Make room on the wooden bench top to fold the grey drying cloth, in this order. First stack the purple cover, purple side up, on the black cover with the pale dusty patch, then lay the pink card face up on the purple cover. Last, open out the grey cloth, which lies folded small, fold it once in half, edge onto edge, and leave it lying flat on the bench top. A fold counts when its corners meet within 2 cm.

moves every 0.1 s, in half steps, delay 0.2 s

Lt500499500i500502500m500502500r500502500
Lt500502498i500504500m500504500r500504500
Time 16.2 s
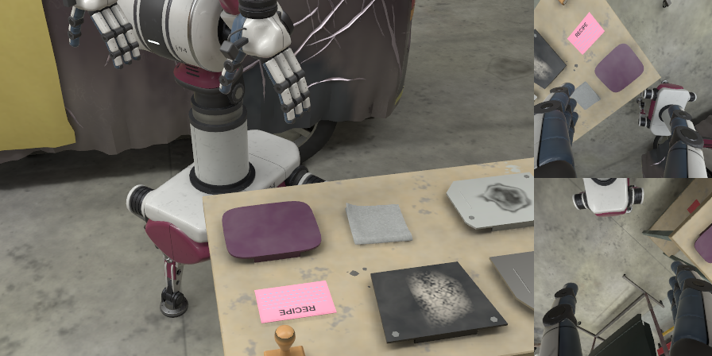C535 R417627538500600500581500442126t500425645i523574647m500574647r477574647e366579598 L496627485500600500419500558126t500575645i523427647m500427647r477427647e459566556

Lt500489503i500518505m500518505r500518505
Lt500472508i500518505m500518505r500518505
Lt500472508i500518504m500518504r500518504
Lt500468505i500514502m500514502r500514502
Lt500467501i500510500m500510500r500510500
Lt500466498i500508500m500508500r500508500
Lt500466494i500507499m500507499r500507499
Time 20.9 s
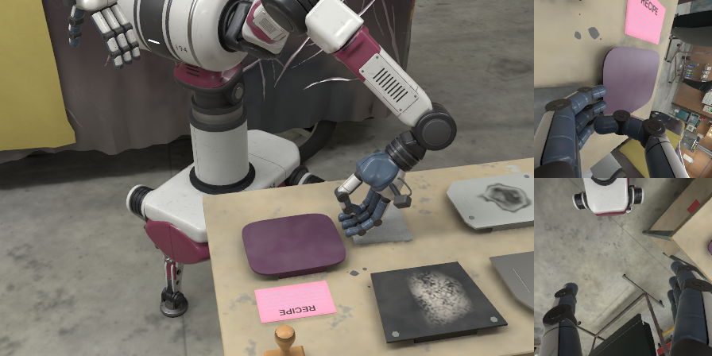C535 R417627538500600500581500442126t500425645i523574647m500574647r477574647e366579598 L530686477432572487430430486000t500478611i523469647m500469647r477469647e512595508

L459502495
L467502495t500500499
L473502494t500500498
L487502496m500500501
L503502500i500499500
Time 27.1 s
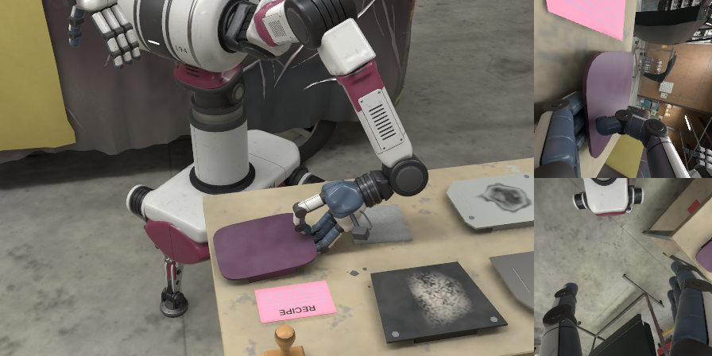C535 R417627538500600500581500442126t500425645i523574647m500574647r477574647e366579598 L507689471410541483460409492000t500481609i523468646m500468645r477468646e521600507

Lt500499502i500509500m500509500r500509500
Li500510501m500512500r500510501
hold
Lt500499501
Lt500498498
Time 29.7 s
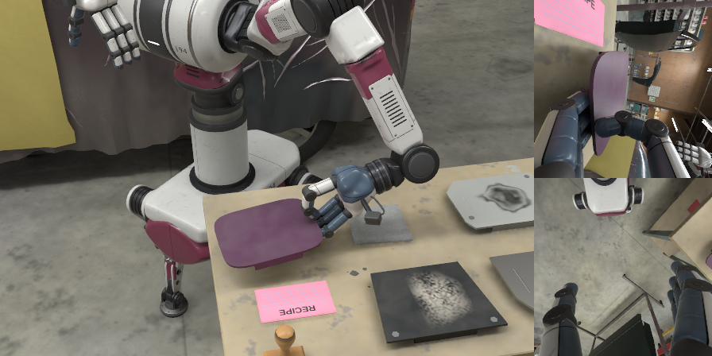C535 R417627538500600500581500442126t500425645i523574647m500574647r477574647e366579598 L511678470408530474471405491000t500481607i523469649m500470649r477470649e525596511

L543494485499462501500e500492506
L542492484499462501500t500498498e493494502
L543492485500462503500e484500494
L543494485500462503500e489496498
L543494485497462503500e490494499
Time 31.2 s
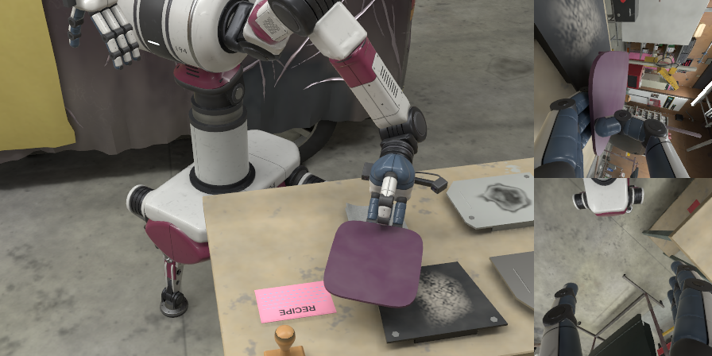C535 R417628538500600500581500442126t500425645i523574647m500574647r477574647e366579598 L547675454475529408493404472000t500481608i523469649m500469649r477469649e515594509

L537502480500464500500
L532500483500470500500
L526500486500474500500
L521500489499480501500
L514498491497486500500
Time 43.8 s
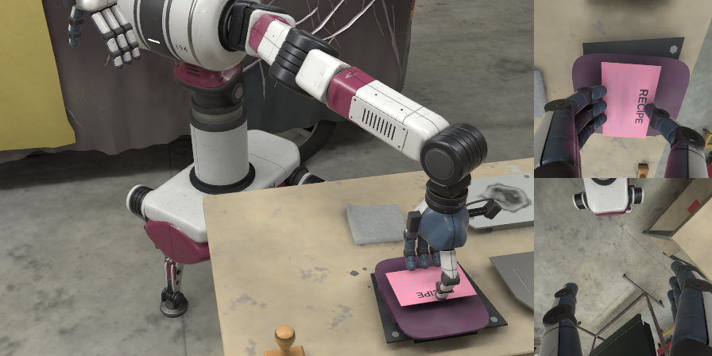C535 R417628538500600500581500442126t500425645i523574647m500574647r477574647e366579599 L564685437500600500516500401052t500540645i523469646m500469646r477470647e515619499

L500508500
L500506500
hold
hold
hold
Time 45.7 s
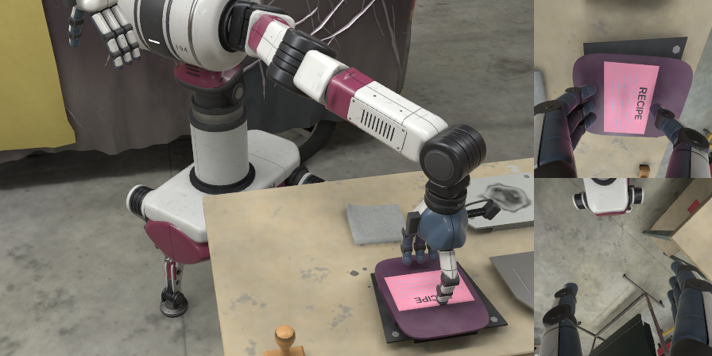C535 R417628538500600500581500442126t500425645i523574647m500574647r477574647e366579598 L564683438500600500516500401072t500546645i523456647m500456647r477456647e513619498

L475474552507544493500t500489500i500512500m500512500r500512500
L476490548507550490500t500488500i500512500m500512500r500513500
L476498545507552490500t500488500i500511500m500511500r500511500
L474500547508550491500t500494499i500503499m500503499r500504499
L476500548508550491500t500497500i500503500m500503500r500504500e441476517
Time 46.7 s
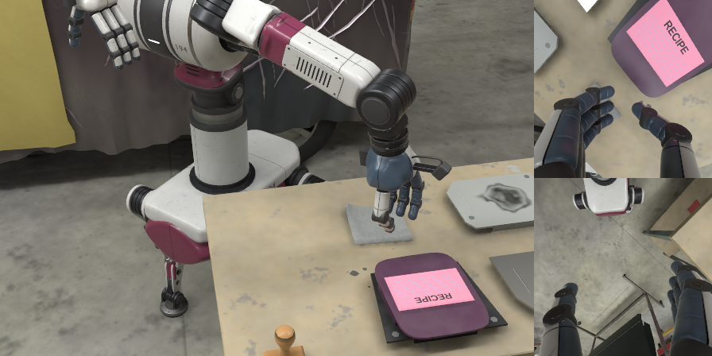C535 R417628538500600500581500442126t500425645i523574647m500574647r477574647e366579598 L552674463517599502441511420021t500520644i523481646m500480646r477481646e482597507

L477508547505550491500
L476512545505550491500
L478514545508550491500m500499500
L478516545508550491500t500501500r500499500
L478516545505548491500
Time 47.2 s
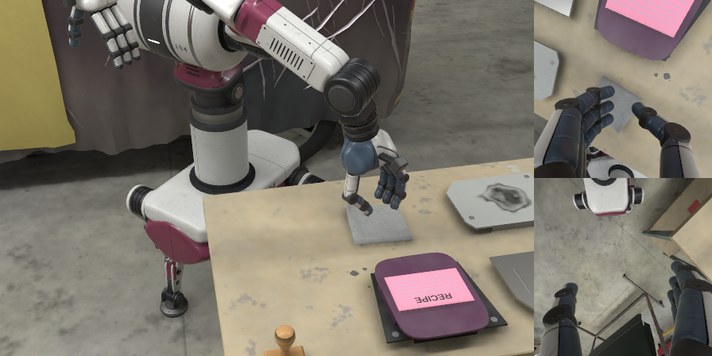C535 R417627538500600500581500442126t500425645i523574647m500574647r477574647e366579598 L546675475525597497413521455025t500522645i523480647m500479647r477480647e472587517

L478514545505548491500
L478514545508550491500
L478516545508550491500
L478516545505548491500
L478516545505548491500
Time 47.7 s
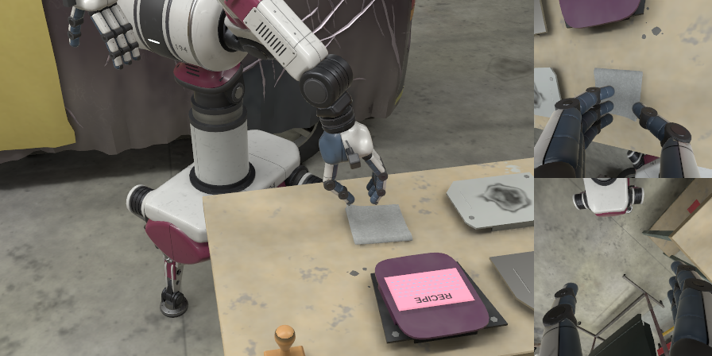C535 R417628538500600500581500442126t500425645i523574647m500574647r477574647e366579598 L540680487530595490405530500025t500522645i523479647m500479647r477479647e471576527

L480516544507548493500
L481514539507544493500e539468535
L483512533505538494500e518482524
L487510529504532496500e499494513
L490508523503524497500e492498506
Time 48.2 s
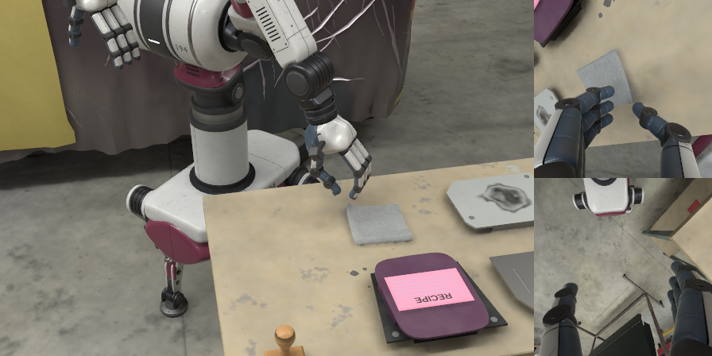C535 R417628538500600500581500442126t500425645i523574647m500574647r477574647e366579598 L535683498531593481416536540025t500522645i523479647m500479647r477479647e480566538

L494504516503516497500e492500503
L498502509501510499500e494500500
hold
hold
hold
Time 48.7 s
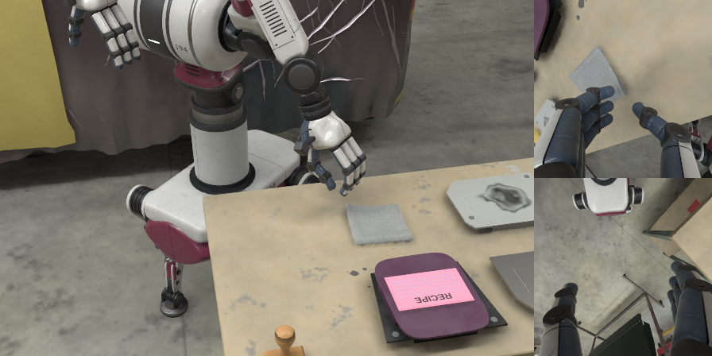C535 R417627538500600500581500442126t500425645i523574647m500574647r477574647e366579598 L533685502530593478425538554025t500522645i523479647m500479647r477479647e479565540

hold
L501508499e509502492
L503518497e522504485
L505528497e523510475
L507532498e481534456
L510532495e446554443
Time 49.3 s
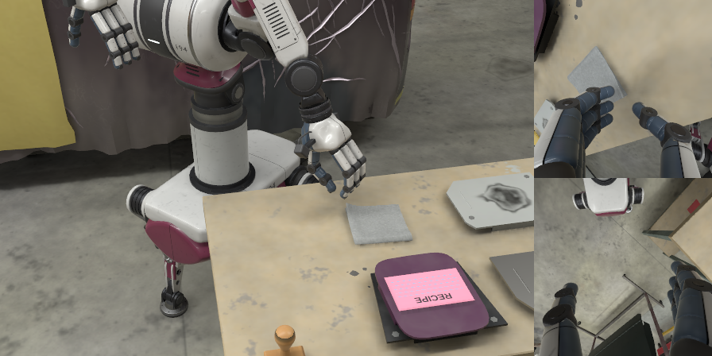C535 R417628538500600500581500442126t500425645i523574647m500574647r477574647e366579598 L533687502530593478425537554025t500522645i523479647m500479647r477479647e481565539

L511526491e440558447
L514516488e464544462
L516506488
L514502491e496514486
L509500492e491514489
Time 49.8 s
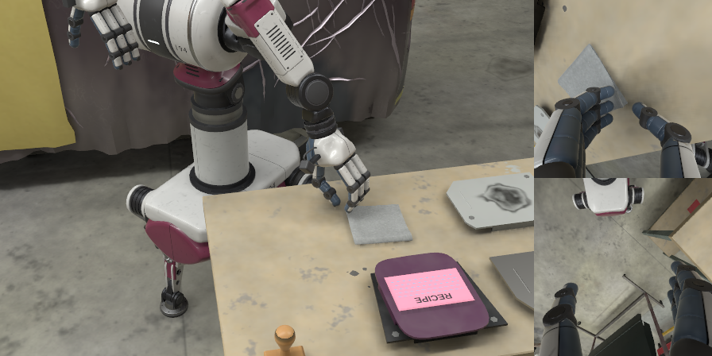C535 R417628538500600500581500442126t500425645i523574647m500574647r477574647e366579598 L536694500530593478425537554025t500522645i523479647m500479647r477479647e473576527

Le490510493
hold
hold
hold
hold
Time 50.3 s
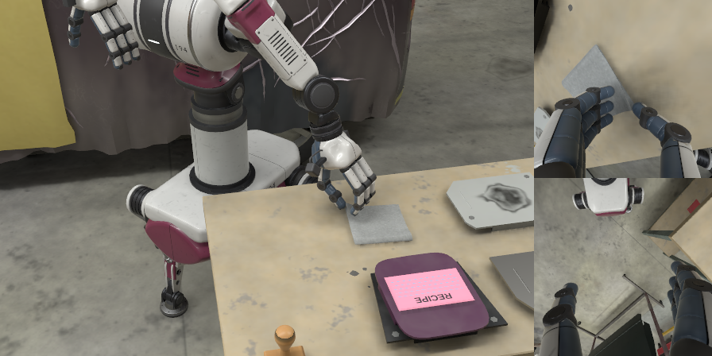C535 R417627538500600500581500442126t500425645i523574647m500574647r477574647e366579599 L538694498530593478425537554025t500522645i523479647m500479647r477479647e471579524

Lt500495500i500505500m500505500r500506500
hold
Lt500495500i500505500m500505500r500506500
Lt500495500i500505500m500505500r500506500
Lt500495500i500505500m500505500r500506500
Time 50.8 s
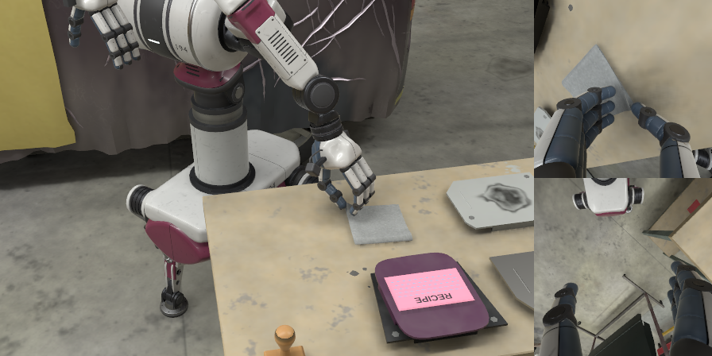C535 R417627538500600500581500442126t500425645i523574647m500574647r477574647e366579598 L538694498530593478425537554020t500520645i523482647m500482647r477482647e471579524

Lt500495500i500505500m500505500r500506500
Lt500495500i500505500m500505500r500506500
Lt500495500i500505500m500505500r500506500
Lt500495500i500505500m500505500r500506500
Lt500495500i500506500m500505500r500506500
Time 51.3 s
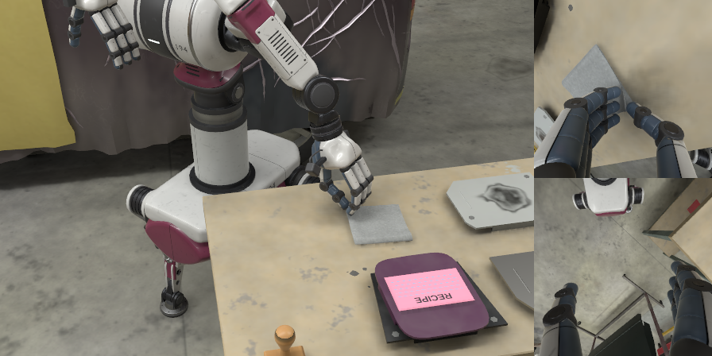C535 R417628538500600500581500442126t500425645i523574647m500574647r477574647e366579598 L538694498530593478425537554007t500513645i523489647m500489647r477490647e471579524

Lt500495500i500506500m500505500r500506500
Lt500494500i500506500m500506500
Lt500493499i500505499m500507499r500503499
Lt500496498i500501499m500504498r500502499
Lt500488494i500505498m500509496r500505497
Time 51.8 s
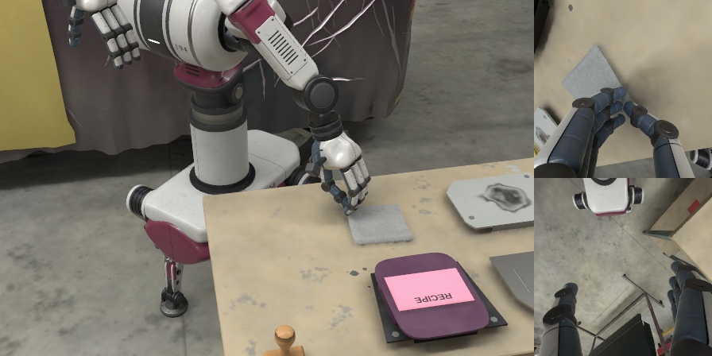C535 R417628538500600500581500442126t500425645i523574647m500574647r477574647e366579598 L538694498530593478425537554000t500509646i523497647m500492648r477498647e471579524

Lt500481490i500508496m500514494r500508496
Lt500476486i500511495m500517492r500511494
L500500500501502499500m500517493r500508496
L503492494505508497500e490502502
L504482487510514495500t500479488r500501500e476510503
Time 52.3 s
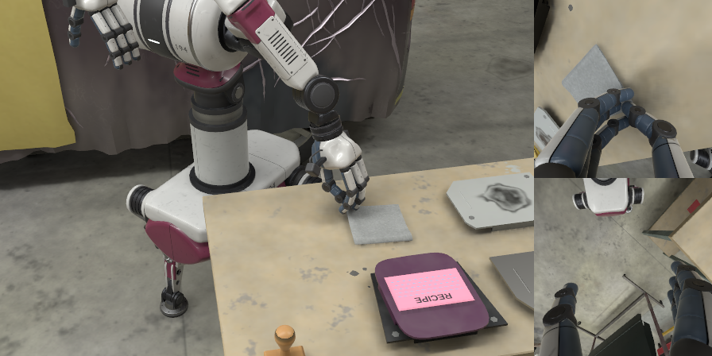C535 R417628538500600500581500442126t500425645i523574647m500574647r477574647e366579598 L538694498530593478425537554000t500506645i523507643m500490648r477508642e471579524

L503470481517524493500m500519492e465512506
L506462476522532490500e455518505
L508454473526538489500e450528501
L508454473526538489500
L505470483518524492500
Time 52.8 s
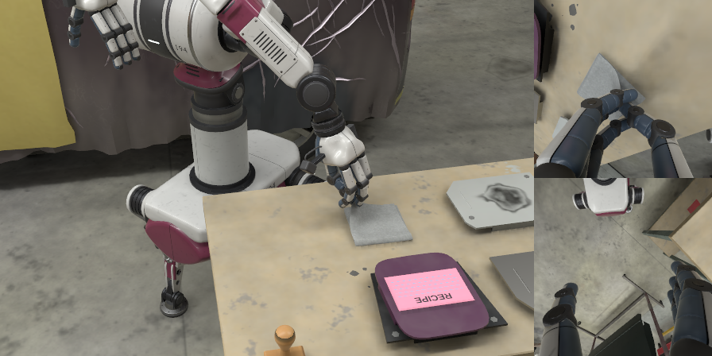C535 R417628538500600500581500442126t500425645i523574647m500574647r477574647e366579598 L539687494532593484440533573000t500504645i523510641m500489649r477510642e465581526

L501488493
hold
hold
L500502500
L503496497504506498500
L504484490510514495500
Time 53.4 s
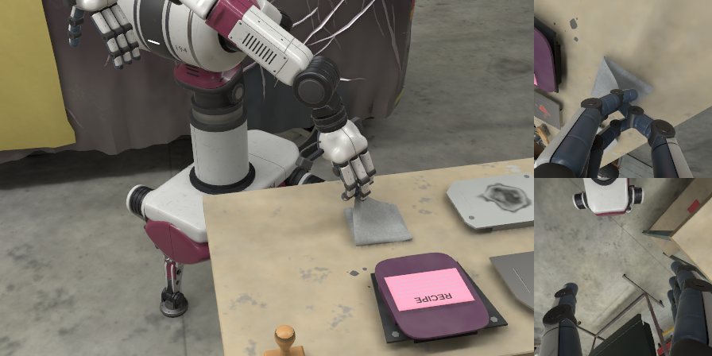C535 R417628538500600500581500442126t500425645i523574647m500574647r477574647e366579598 L540682491534593489453527584000t500504644i523510641m500488649r477510642e458586525

L503470481517524493500
L503458476521534492500
L499454475522540493500
L493452475520544496500
L486452477515548498500
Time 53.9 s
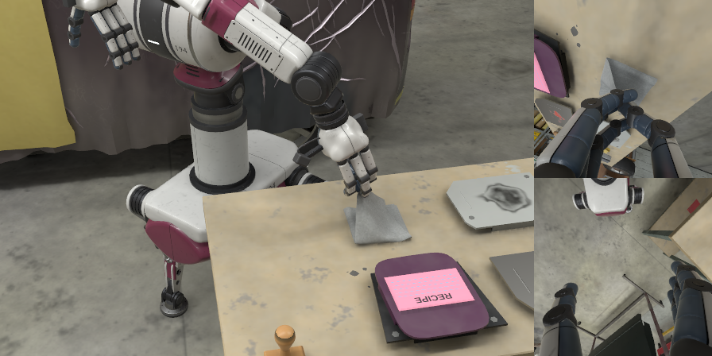C535 R417628538500600500581500442126t500425645i523574647m500574647r477574647e366579598 L541676488537593493469519593000t500504644i523510641m500488649r477510642e457587526

L482452478511548502500e510464531
L480452480510548504500e514462532
L480454480509548502500e519462533
L476460479510550504500e521464530
L470470476512550505500
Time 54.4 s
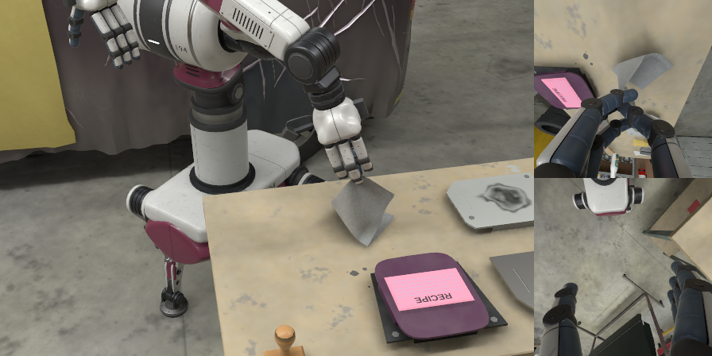C535 R417627538500600500581500442126t500425645i523574647m500574647r477574647e366579598 L537663482535593490511506599000t500503644i523510641m500488649r477510642e458579532

L464492471512546505500
L456522466512542505500
L450546463513536504500
L450558466513528504500
L451562467512522505500e501528463
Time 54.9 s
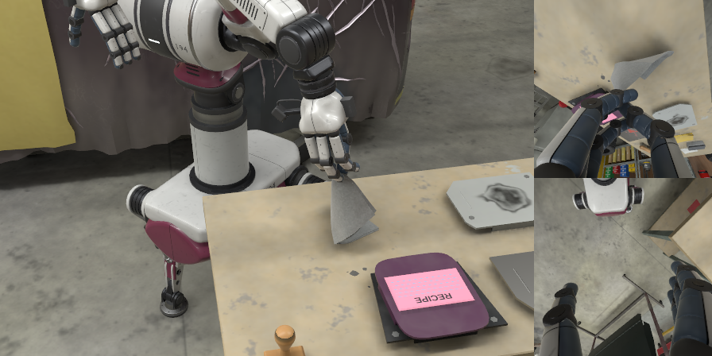C535 R417627538500600500581500442126t500425645i523574647m500574647r477574647e366579598 L528659475526596487551498586000t500503644i523510641m500488649r477510642e464573537

L454562464512520505500e501532460
L454564461514520505500e503538455
L454562459516520506500e505542453
L454558459516518506500
L457556458517516508500
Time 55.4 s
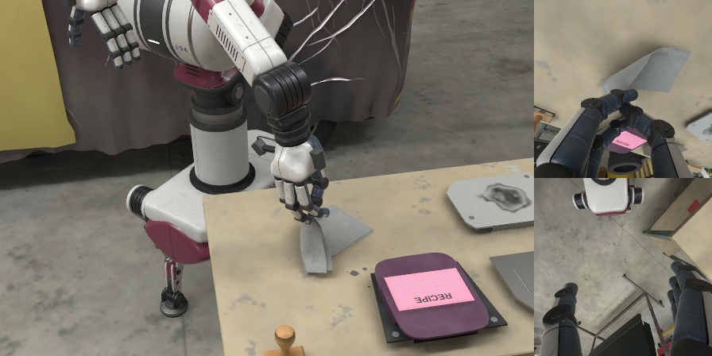C535 R417628538500600500581500442126t500425645i523574647m500574647r477574647e366579598 L515675465521598494569490572000t500503644i523510641m500487649r477510642e464581527

L462550461516514506500
L470542465513510506500
L476532473510508504500
L482524481507506504500
L487514488503504503500
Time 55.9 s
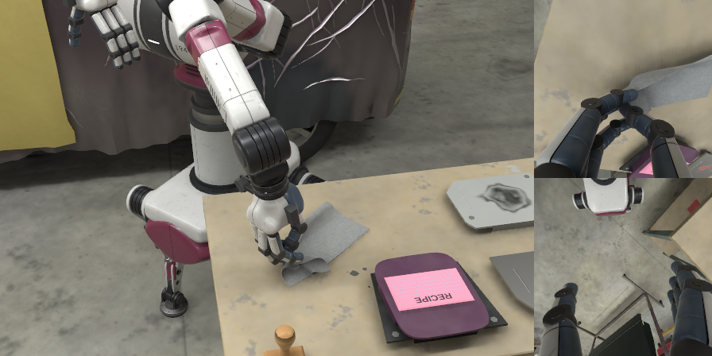C535 R417628538500600500581500442126t500425645i523574647m500574647r477574647e366579598 L505689455516599507579483560000t500503644i523510641m500487649r477510642e466593514

L494506495501502501500
hold
hold
hold
hold
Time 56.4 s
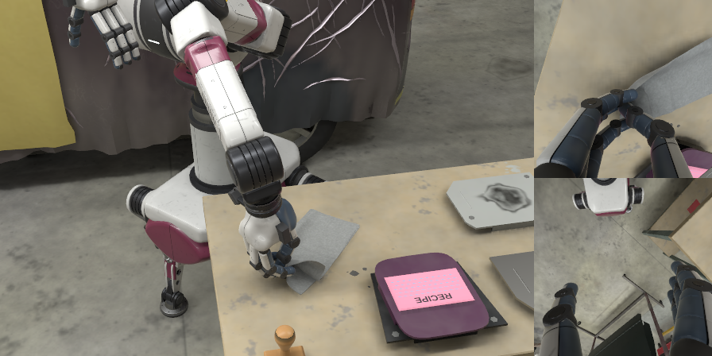C535 R417627538500600500581500442126t500425645i523574647m500574647r477574647e366579598 L502693452515598510581482556000t500503644i523510641m500487649r477510642e467598511

L492500500504500493500
L482500500511502485500
L473502500517504478500
L470504500518504474500
L475506501517504472500e456558498
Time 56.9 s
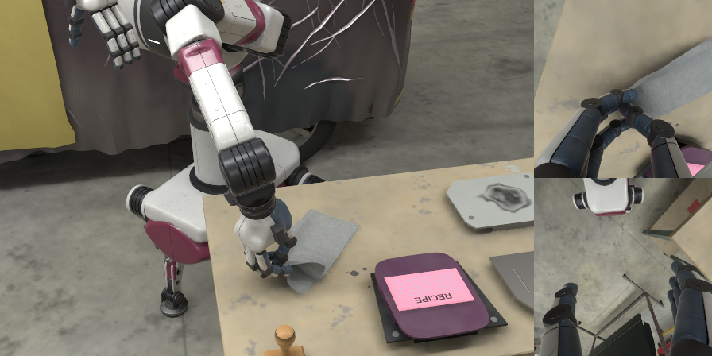C535 R417628538500600500581500442126t500425645i523574647m500574647r477574647e366579598 L499693452521597515580474554000t500503644i523510641m500487649r477510642e462603511

L479506503516506474500e464554498
L483506504513506479500e474544499
L489504503511504485500
L493502502505502491500
hold
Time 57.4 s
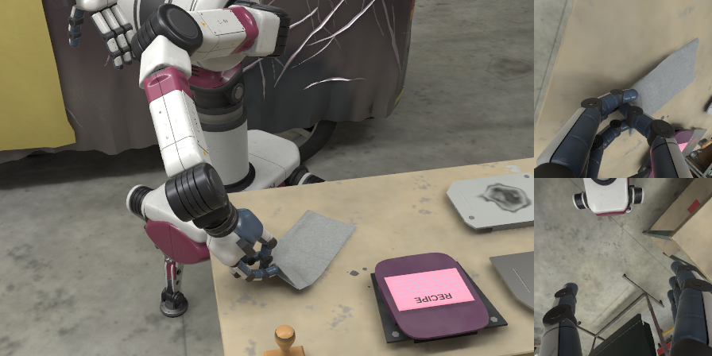C535 R417628538500600500581500442126t500425645i523574647m500574647r477574647e366579598 L494694453541587525574451546000t500503644i523510641m500487649r477510642e454613511

hold
hold
Lt500485490i500497501m500519492r500498500
Lt500498496i500486504m500508495r500486503
Lt500514500i500479504m500496497r500476504
Lt500519501i500477504m500492498r500473505
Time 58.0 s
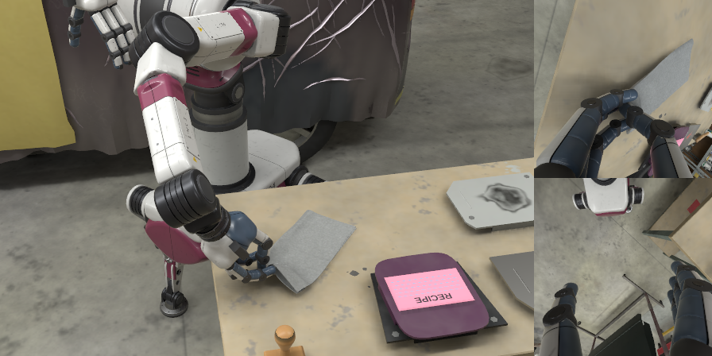C535 R417628538500600500581500442126t500425645i523574647m500574647r477574647e366579599 L494694453545585527573448545000t500503644i523509642m500487649r477509642e453616511

Lt500521502i500481503m500491499r500481503
Lt500513502i500487502m500493500r500488502
Lt500505501m500497500
Lr500497500
hold
